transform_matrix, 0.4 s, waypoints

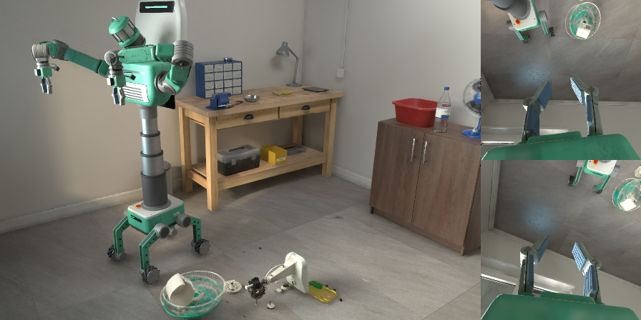R 485 -259 1186, 0 0 -100, -1 100 0, 45. L 372 280 1177, 0 0 -100, 0 100 0, 36. Base. Camera 1495 2093 1594, -70 -63 -33, -67 74 0
right matrix: -1.000 -0.005 0.001 0.485 -0.005 1.000 -0.005 -0.259 -0.001 -0.005 -1.000 1.186; gripper: 0.045
left matrix: -1.000 0.001 -0.002 0.372 0.001 1.000 0.001 0.280 0.002 0.001 -1.000 1.177; gripper: 0.036
base: 0.000 0.000 0.000

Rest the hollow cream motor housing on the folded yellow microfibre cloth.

right matrix: -1.000 -0.005 0.003 0.485 -0.005 1.000 -0.003 -0.258 -0.003 -0.003 -1.000 1.186
left matrix: -1.000 0.001 -0.002 0.371 0.001 1.000 0.001 0.280 0.002 0.001 -1.000 1.177
base: 0.032 0.003 0.027
